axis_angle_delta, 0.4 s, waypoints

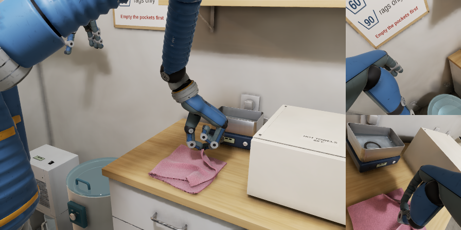R 611 -458 68, -9 11 -99, 54 -83 -14, 0, tips 30 62 176, 34 82 178, 11 72 101, -19 69 90. L 705 190 372, 0 0 -100, -100 0 0, 154, tips 26 17 196, 37 -167 198, 7 -168 200, -22 -169 194. Camera -318 -928 600, 79 50 -36, 53 -85 -1

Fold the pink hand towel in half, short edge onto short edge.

right position: 2.6 -2.5 -0.2; rotation: 0.26 0.17 0.95 20.1; gripper: 0.0; thumb: 0.1 0.9 -0.4; index: 0.2 -1.0 -0.5; middle: 0.0 -0.1 0.1; ring: 0.0 0.0 0.0
left position: 0.0 0.0 0.1; rotation: 0.24 -0.95 -0.21 0.1
